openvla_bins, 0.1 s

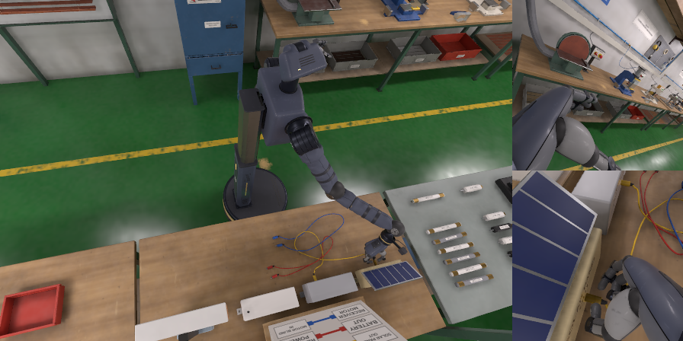R 586 451 1251, 29 79 54, -96 26 12, 11, tips 17 29 106, 18 66 108, 6 44 72, -10 41 62, -22 39 56. L 430 -731 1535, 92 2 40, 15 91 -40, 96, tips 15 12 123, 21 -106 124, 4 -106 125, -13 -107 122, -28 -104 102. Base. Camera 1310, 8 -48 -87

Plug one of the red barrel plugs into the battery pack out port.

127 125 127 128 128 128 30 128 128 128 128 128 128 128 128 128 128 128 128 128 128 128 128 128 128 128 128 128 255 128 128 128 128 128 128 128 128 128 128 128 128 128 128 128 128 128 128
